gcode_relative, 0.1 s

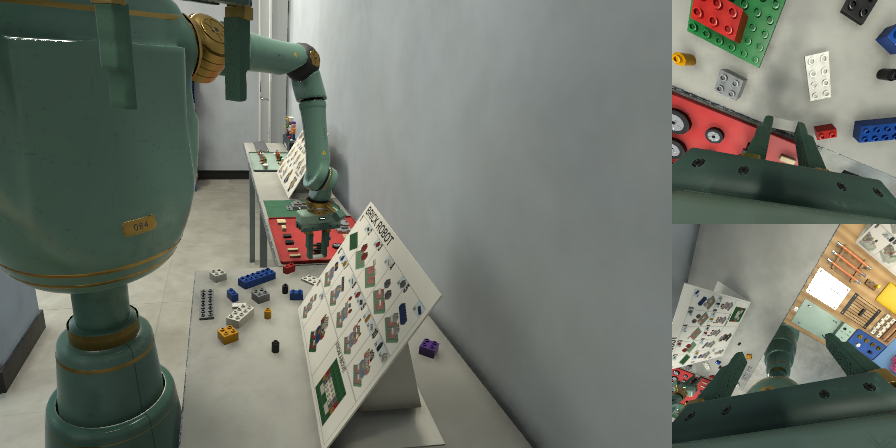R 451 -147 528, 0 0 -100, 0 -100 0, 110. L 119 541 51, 0 0 -100, -51 -86 0, 31. Base. Camera 797 -432 567, -51 79 -34, 83 55 6

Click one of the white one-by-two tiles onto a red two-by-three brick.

T2 G91 G1 X8.1 Y2.2 Z4.0 A0.0 B0.0 C4.0 S20.7
